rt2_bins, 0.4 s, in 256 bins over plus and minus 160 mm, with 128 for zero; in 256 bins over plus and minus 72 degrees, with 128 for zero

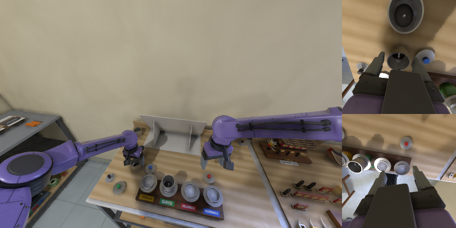R 391 -242 245, 0 0 -100, 0 -100 0, 74. L 581 121 63, 0 0 -100, -34 -94 0, 78. Base. Camera 137 -16 716, 80 -14 -58, -18 -98 0

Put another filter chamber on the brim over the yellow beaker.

0 128 128 128 128 128 128 55 128 128 126 128 128 129 134 128 128 128
